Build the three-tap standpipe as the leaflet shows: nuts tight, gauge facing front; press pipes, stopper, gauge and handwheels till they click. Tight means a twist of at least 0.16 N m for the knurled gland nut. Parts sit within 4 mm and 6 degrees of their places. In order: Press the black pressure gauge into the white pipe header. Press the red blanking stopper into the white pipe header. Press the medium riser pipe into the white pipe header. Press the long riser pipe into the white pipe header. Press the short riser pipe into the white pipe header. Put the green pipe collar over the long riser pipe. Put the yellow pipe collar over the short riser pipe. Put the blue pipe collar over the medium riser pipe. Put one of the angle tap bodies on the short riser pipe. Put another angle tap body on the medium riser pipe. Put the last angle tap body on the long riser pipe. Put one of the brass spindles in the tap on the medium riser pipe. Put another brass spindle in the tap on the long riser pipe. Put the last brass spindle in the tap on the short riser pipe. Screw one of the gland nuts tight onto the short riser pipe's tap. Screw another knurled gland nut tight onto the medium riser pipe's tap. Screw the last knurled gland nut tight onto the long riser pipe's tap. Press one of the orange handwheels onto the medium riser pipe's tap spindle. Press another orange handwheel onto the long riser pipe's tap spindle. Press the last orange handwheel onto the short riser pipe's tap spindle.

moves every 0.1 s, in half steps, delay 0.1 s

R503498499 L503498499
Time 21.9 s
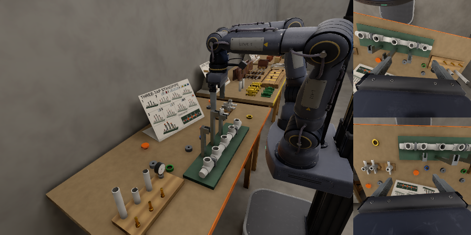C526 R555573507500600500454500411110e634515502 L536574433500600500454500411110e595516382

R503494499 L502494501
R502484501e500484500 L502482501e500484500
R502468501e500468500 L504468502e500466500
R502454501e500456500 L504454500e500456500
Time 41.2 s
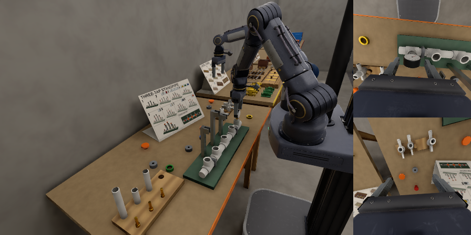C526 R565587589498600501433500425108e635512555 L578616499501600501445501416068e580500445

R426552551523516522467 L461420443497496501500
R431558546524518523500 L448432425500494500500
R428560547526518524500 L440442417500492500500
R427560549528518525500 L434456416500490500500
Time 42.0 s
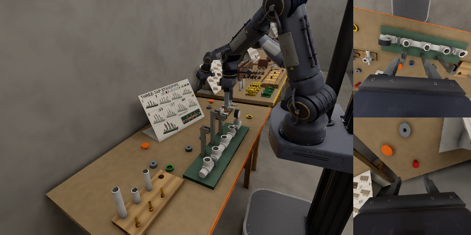C526 R535611611475590536418501442060e615529558 L556592474500600501455501411068e580489412

R449566540531516519500 L415484423499480502500
R456572539529514519500 L414490425499480502500
R461572534528512516500 L414496425500482500500
R476566522519508511500 L414502425500484500500
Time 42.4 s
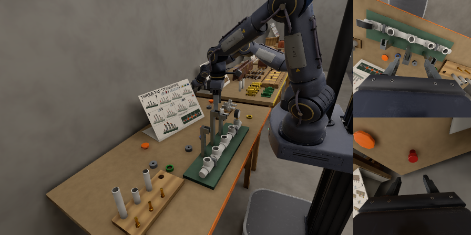C526 R524625620470577556412500452060e602541554 L538588458500600500468500405068e579489404

R488550505 L417508424500486500500
R501526503 L417514424499488502500
R503508499502500501500 L417520428499490502500
L414524425499492502500
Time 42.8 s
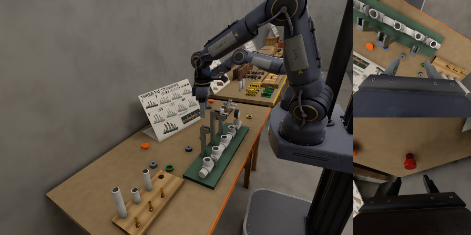C526 R521636623468571563411500455060e595551550 L521590443501600501478501403068e574491401

R502500496 L416524426
L414520425500496500500
L416514426500496500500
L418508426
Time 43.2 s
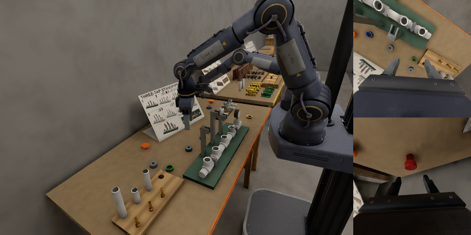C526 R521636623468571563411500455060e595551550 L503595428501600500482501402068e565497401

L424504427499498502500
L437502438
L454500453
L477498475
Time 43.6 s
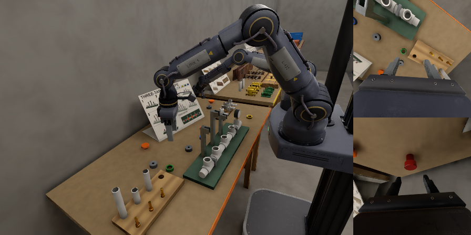C526 R521636623468571563411500455060e595551550 L486596413501600500484500401068e556504400

hold
hold
hold
hold
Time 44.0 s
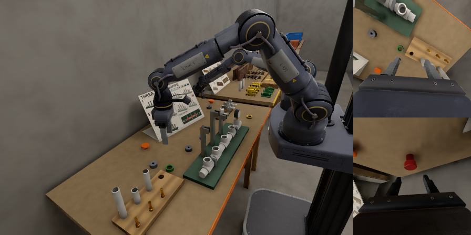C526 R521636623468571563411500455060e595551550 L483596410501600500484500401068e554505399

hold
L502498501
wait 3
R504518497
R506538496
R506546496
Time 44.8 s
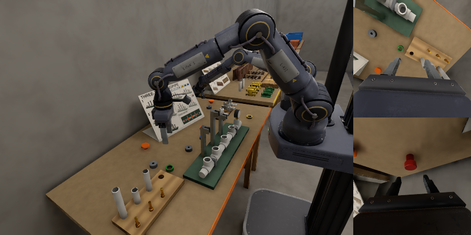C526 R521637623468571563411500455060e595552550 L483596410500600500484500401068e554505399

R504534502
R502518501
R504506500
hold
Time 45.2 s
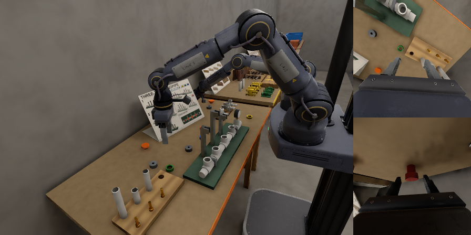C526 R521645623468571563411500455060e593558550 L483596410500600500484500401068e554505399

R503498499500500500464
hold
R503498499
hold
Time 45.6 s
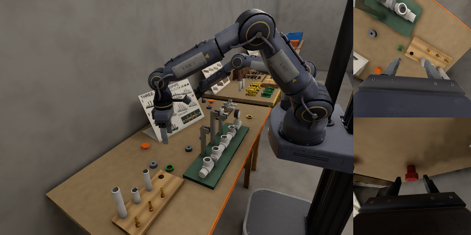C526 R521645623468571563411500455060e593558550 L483596410500600500484500401068e554505399

hold
hold
hold
hold
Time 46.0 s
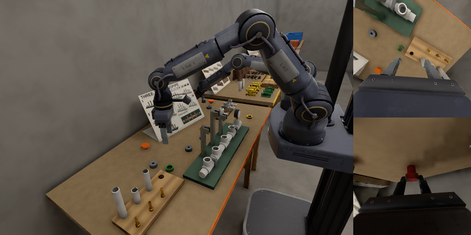C526 R521645623468571563411500455034e593558550 L483596410500600500484500401068e554505399

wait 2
R504468497
R505436494
R509402487e521420499
R514396476502498501500e527406491
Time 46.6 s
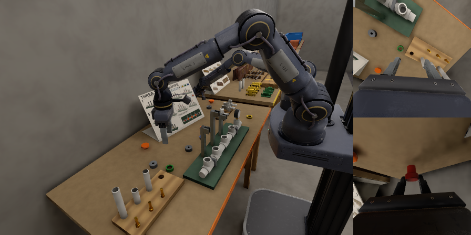C526 R522637622468571563411500455034e594552549 L483596410500600500484500401068e554505399

R524398460502494501500
R533410442502490501500
R541424426500490500500
R541436416498490499500
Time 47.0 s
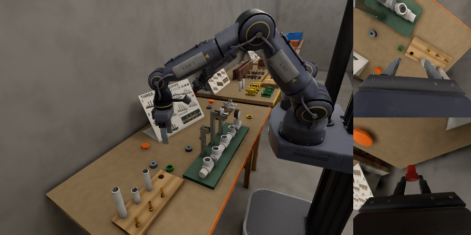C526 R527617613464569563413500450034e600530545 L483596410500600500484500401068e554505399

R536454404495490496500
R529468392494490495500
R524472392497492496500
R523466398502494501500
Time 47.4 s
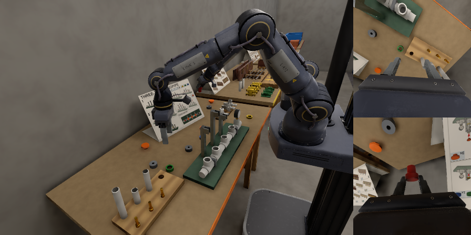C526 R533608593461572558417500444034e606513534 L483596410500600500484500401068e554505399

R522464419
R518468444
R511480472500500500500 L504498502
hold
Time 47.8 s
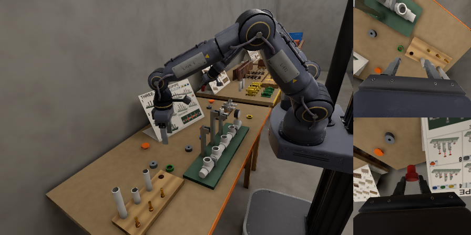C526 R537601578460571558418500443034e610503523 L483596410500600500484500401068e554505399

hold
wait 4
R502500501
hold
hold
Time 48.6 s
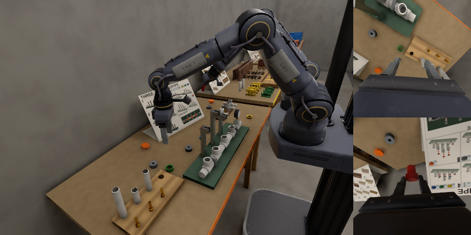C526 R537601578460571558418500443034e611502523 L483596410500600500484500401068e554505399

hold
B499503499
B497510498
B493522496
B489533493
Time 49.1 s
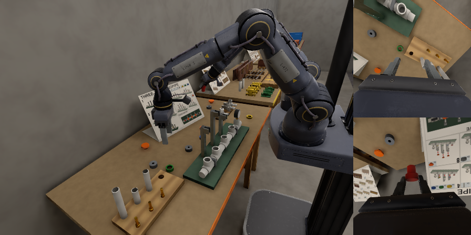C526 R537601576460571558418500443034e611502521 L483596409500600500483500401068e554505398

B486544491
B484552489
B482560488
B481565486
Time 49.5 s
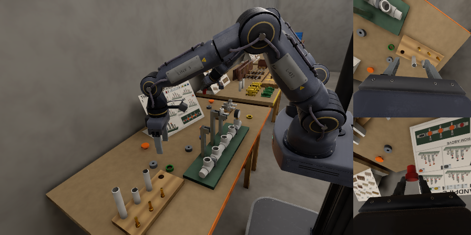C526 R537601560461571559416500445034e610502505 L478596394500600500481500402068e550505383

B480566487
B480565487
B480564487
B483557488
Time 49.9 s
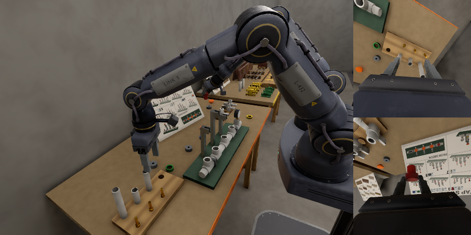C526 R536601536464571561414500449034e606503478 L471596372500600500477500403068e542505359

R505500504 B484552489
B487543491
B490532493
B493521496
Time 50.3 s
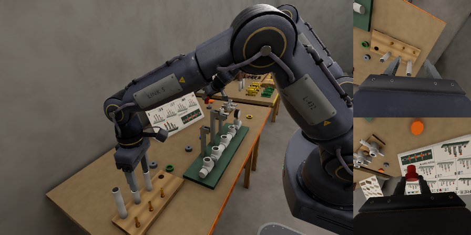C526 R535600518466571562413500451034e604503458 L465596356500600500474500403068e535505340

hold
hold
hold
hold
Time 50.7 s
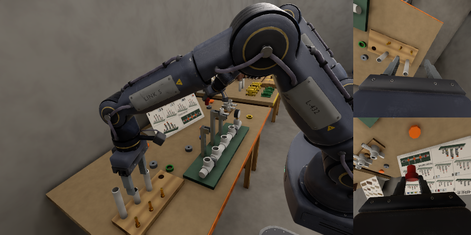C526 R535601516466571562412500452034e603503453 L464596354500600500473500404068e534505336

hold
hold
hold
hold
R499496470
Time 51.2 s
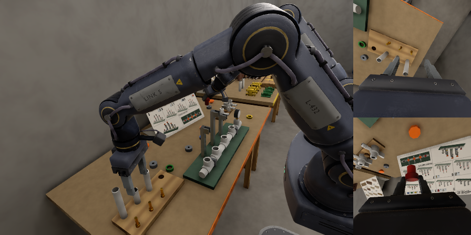C526 R535601515466571562413500452034e603502452 L464596354500600500474500404068e534505335

R493492437
R484484405500498500500
R478478396500496500500
R471466392502494501500
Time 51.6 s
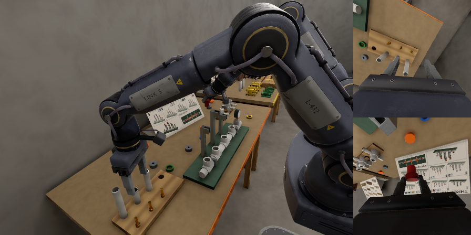C526 R533599504465571562413500451034e603500447 L464596354500600500473500404068e534505335

R468456397502492501500
R463446399502492501500
R463444404502490501500
R464446400503490504500
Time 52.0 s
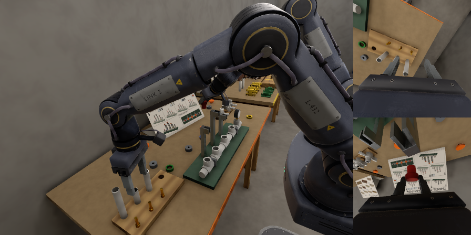C526 R525591483462570561415500447034e605496439 L464596354500600500473500404068e534505336

R468454393505490504500
R477474388505490504500
R488498387504492502500
R499520388502492501500
